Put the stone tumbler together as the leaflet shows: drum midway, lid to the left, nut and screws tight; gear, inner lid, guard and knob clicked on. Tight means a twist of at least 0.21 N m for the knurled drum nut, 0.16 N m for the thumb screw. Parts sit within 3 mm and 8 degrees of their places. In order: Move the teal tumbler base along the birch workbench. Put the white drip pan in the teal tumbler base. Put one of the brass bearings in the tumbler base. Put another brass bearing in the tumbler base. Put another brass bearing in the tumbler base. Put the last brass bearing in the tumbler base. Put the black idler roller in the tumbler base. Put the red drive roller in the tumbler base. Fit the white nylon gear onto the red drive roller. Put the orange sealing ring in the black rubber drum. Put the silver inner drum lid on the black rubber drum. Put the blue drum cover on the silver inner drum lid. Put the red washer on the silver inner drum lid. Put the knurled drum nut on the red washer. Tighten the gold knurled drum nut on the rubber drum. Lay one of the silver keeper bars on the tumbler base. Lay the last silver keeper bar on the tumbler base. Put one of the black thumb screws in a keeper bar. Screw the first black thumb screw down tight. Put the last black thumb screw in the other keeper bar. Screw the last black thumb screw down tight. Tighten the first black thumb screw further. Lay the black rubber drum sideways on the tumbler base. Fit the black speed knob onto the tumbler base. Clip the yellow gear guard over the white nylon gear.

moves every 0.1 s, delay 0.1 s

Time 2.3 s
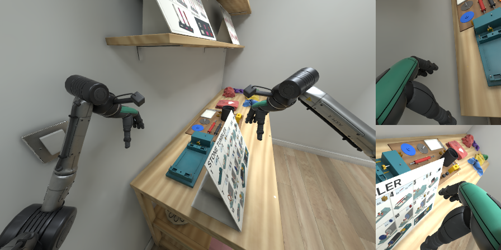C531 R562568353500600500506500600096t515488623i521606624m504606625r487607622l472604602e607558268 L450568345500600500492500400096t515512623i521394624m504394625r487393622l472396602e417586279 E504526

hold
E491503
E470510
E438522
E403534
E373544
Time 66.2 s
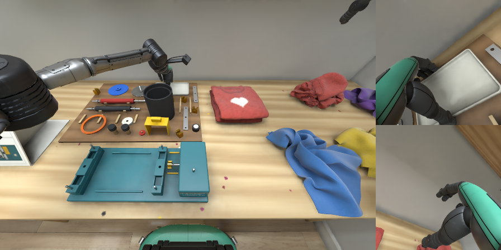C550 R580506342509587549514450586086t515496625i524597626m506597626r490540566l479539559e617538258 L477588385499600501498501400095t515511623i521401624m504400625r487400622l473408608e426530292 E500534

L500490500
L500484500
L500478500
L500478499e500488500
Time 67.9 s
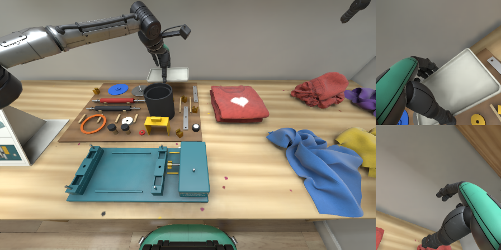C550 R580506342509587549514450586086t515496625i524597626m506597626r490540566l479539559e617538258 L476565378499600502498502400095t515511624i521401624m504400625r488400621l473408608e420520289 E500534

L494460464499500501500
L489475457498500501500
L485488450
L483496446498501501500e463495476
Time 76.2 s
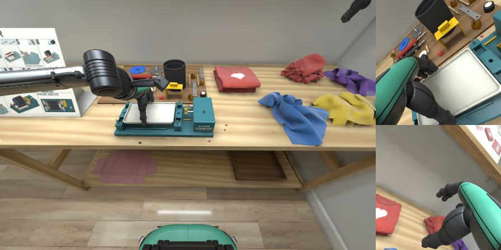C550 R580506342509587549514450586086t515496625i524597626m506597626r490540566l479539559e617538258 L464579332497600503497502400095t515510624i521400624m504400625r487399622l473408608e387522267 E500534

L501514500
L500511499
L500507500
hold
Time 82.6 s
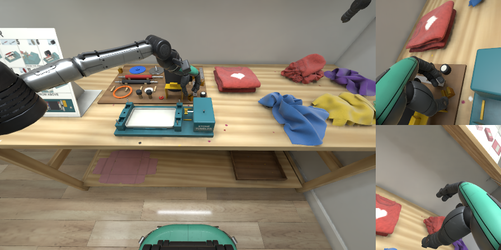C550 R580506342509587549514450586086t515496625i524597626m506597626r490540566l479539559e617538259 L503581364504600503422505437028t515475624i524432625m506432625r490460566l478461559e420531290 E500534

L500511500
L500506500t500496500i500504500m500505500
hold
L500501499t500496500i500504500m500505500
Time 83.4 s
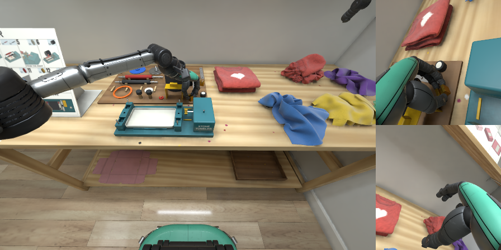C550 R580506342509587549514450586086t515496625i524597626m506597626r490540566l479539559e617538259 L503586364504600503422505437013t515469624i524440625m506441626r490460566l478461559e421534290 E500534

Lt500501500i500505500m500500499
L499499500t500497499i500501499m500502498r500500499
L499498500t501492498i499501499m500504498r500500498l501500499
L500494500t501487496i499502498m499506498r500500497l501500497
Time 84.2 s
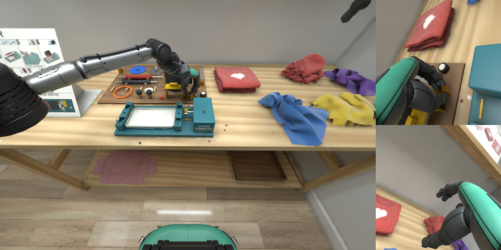C550 R580506342509587549514450586086t515496625i524597626m506597626r490540566l479539559e617538259 L502581364504600503422505437010t515467624i523441625m506442626r490460562l479461556e420532290 E500534

L500482500r500500497l500500498
L500488500
Li500504499m500505498r500499497l500500498
hold
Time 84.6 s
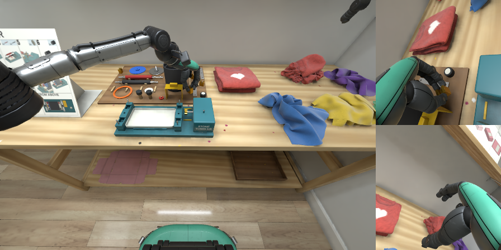C550 R580506342509587549514450586086t515496625i524597626m506597626r490540566l479539559e617538258 L503575364504600503422505437010t515468624i523442625m506443625r490460559l479461553e420529290 E500534

L500499499
Li499504498r500499499l500499499
L500498499
L500491494
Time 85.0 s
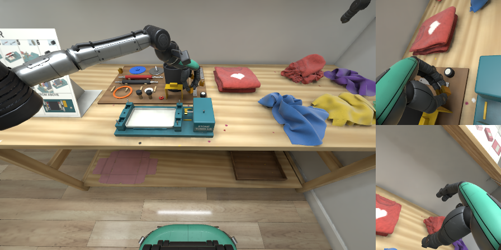C550 R580506342509587549514450586086t515496625i524597626m506597626r490540566l479539559e617538258 L503575364504600503422505437010t515468624i524442625m507443626r490459557l479460552e420528290 E500534

L499481488m499506497r499499499l500499499
L494472481500502500500
L487470477499505500500
L472479479499510500500e472494487
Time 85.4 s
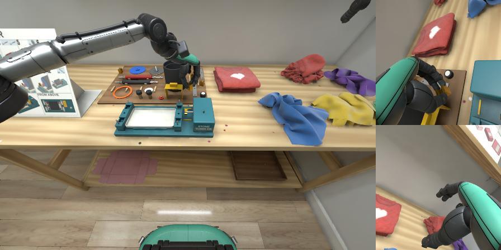C550 R580506342509587549514450586086t515496625i524597626m506597626r490540566l479539559e617538259 L500565358504600503421505439010t515468624i524442625m506443625r490458556l478459551e415525288 E500534

L458491482500515500500
L449498485500517500500
L447499486499518500500
L447500486499519501500
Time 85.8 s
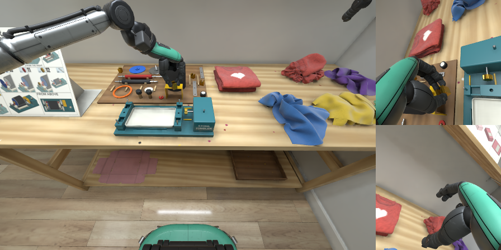C550 R580506342509587549514450586086t515496625i524597626m506597626r490540566l479539559e617538258 L485562352504600503411505455010t515468624i524442625m506443625r490458556l478459551e404526282 E500534

L447500485499519501500e477506482
L447500485499519500500e479504482
L447500485499519500500e482504483
L447501486499519500500e485505485
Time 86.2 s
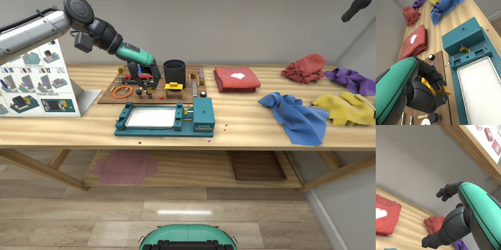C550 R580506342509587549514450586086t515496625i524597626m506597626r490540566l479539559e617538259 L463562346504600502402505479010t515468624i524442625m506443625r490458556l478459551e394529274 E500534

L449501486500518501500e488503488
L458506489500515501500e491504490
L471511492499511500500e495504494
L485515496499506500500
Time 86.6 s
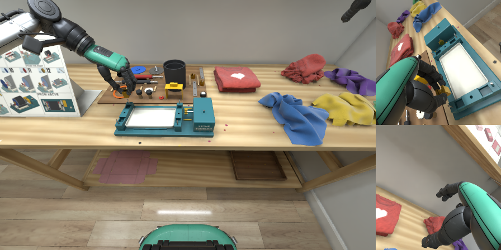C550 R580506342509587549514450586086t515496625i524597626m506597626r490540566l479539559e617538259 L445564341504600502400504501010t515468624i524442625m506443625r490458556l478459551e388531269 E500534

L494515499
L499510499
Lt499489497r500499500
hold
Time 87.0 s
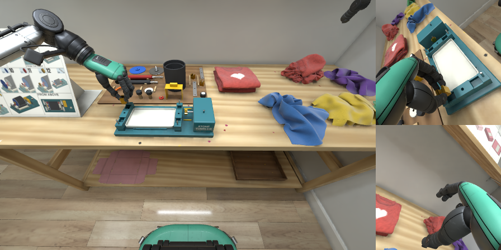C550 R580506342509587549514450586086t515496625i524597626m506597626r490540566l479539559e617538258 L442569340504600501400504505010t515468624i524442625m506443625r490458556l478459551e388533268 E500534

L500499500
hold
L500502500502501501500
L499506500507502502500
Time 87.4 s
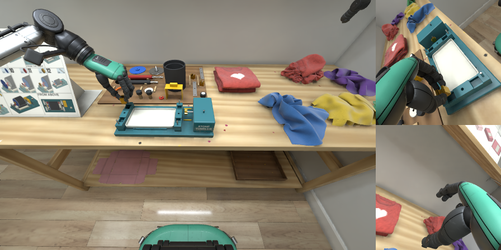C550 R580506342509587549514450586086t515496625i524597626m506597626r490540566l479539559e617538259 L442569341504600501400504505010t515467624i524442625m506443625r490457556l478459551e388533268 E500534

L499511499511502502500
L499514498514501501500
L500513497512500500500
L500509497507500500500
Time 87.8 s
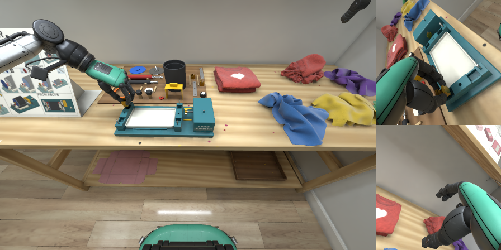C550 R580506342509587549514450586086t515496625i524597626m506597626r490540566l479539559e617538259 L442575341502598518400501507010t515467624i524442625m506443625r490457556l478459551e383535262 E500534

L500504497501500500500
L500501498497500501500
L500500501492499504500
L501500504487499507500
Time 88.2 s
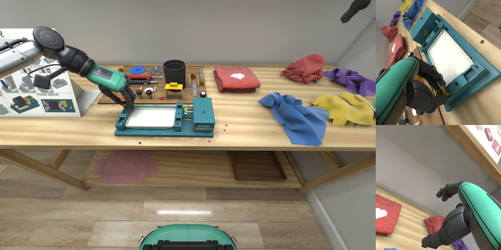C550 R580506342509587549514450586086t515496625i524597626m506597626r490540566l479539559e617538259 L442576340501599517400500507010t515467624i524442625m506443625r490457556l478459551e383535261 E500534

L503500504487499510500
L505501503491500512500
L505501502496500509500
L503500500499500502500
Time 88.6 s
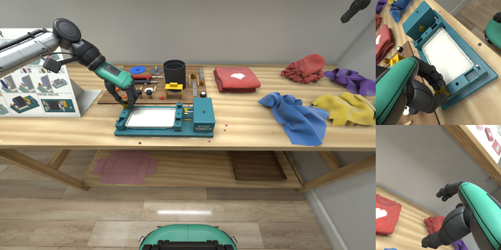C550 R580506342509587549514450586086t515496625i524597626m506597626r490540566l479539559e617538258 L443576341487599502401487507010t515467624i524442625m506443625r490457556l478459551e389534270 E500534

L499500500500500494500
L496500500500500487500e493504492
L495501500500500486500
L496502500500500490500
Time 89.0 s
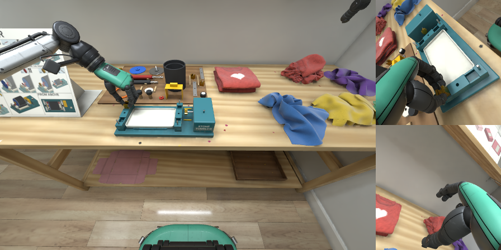C550 R580506342509587549514450586086t515496625i524597626m506597626r490540566l479539559e617538259 L442577341497600501400497507010t515467624i524442625m506443625r490457556l478459551e389534270 E500534

L498503500
L500503500
L500502500500500501500
hold
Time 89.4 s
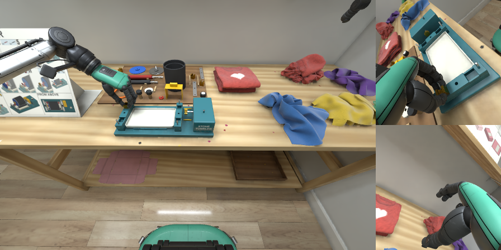C550 R580506342509587549514450586086t515496625i524597626m506597626r490540566l479539559e617538259 L442578341503600501400503507010t515467624i524442625m506443625r490457556l478459551e388536268 E500534

L500501500
hold
hold
Lt500494498i500502499m500503499
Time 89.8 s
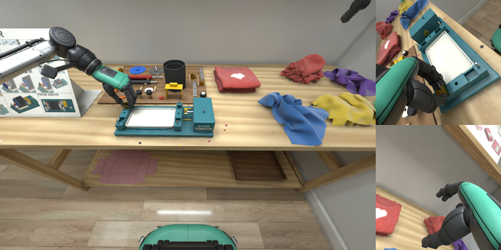C550 R580506342509587549514450586086t515496625i524597626m506597626r490540566l479539559e617538259 L442578341502600501400502507010t515467624i523442625m506443625r490457556l478459551e388536268 E500534

L500502500t500499500i500500501m500500501
Lt500501500i500499500m500499500
Lt500501500i500498500m500498500
Lt500501499i500497499m500497500
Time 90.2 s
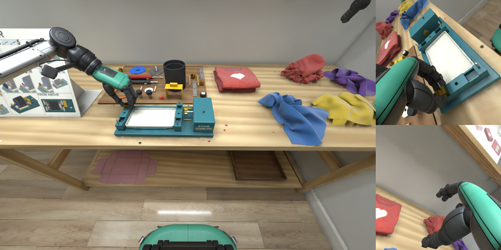C550 R580506342509587549514450586086t515496625i524597626m506597626r490540566l479539559e617538259 L442578341502600501400502507013t515470624i524441625m506443624r490457556l478459551e388536268 E500534

Lt500502500i500497500m500496501
L500497500t500504500i500495500m500490501r500501502l500500502
L500491499m500488501r500502506l500501503
L501479498t500501500i500497501m500493501r500501505l501502506
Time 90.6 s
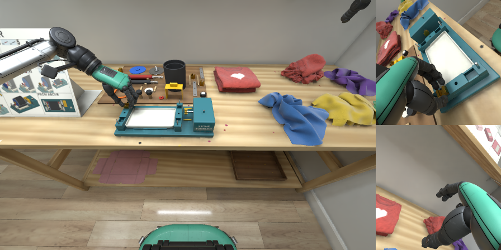C550 R580506342509587549514450586086t515496625i524597626m506597626r490540566l479539559e617538258 L442577341502600501400502507024t515473624i524436625m506434625r490459559l478459553e388535268 E500534

L504472494m500499500l500501503
L512480483500499501500m500502500r500500502l500500502
L519494472499498501500r500500502l500500502
L524504465499498501500r500500502e486498482
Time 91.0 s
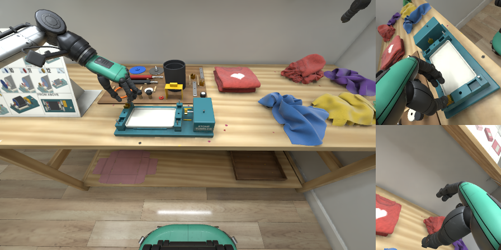C550 R580506342509587549514450586086t515496625i524597626m506597626r490540566l479539559e617538259 L445570337501600501400501506024t515473624i524434626m506433625r490459562l478460556e387533267 E500534

L526506463499498500500r500500502
L527508462499498500500r500500502l501500502
L526509463499498500500
L521512469500498501500r500501501
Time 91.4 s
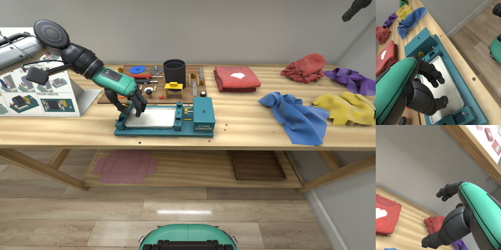C550 R580505342509587549514450586086t515496625i524597626m506597626r490540566l479539559e617538259 L457573320500600500400500503024t515473624i524434626m506434625r490459565l479461559e381533259 E500534

L516516477
L509520488499499500500
L503522496
L500518501
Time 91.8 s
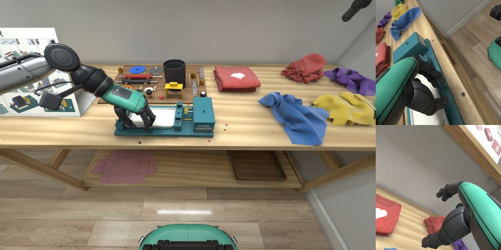C550 R580506342509587549514450586086t515496625i524597626m506597626r490540566l479539559e617538259 L461579314499600500400499501024t515473624i524434626m506434625r490460566l479460559e380535257 E500534

L500511502
L500505503
L500501505
L500500505
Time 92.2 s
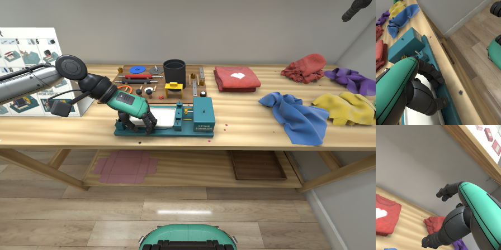C550 R580506342509587549514450586086t515496625i524597626m506597626r490540566l479539559e617538259 L461583315500600499400500501024t515473624i524434626m506434625r490460566l479460559e380536257 E500534

L500499503
hold
hold
L500497499
L500494497
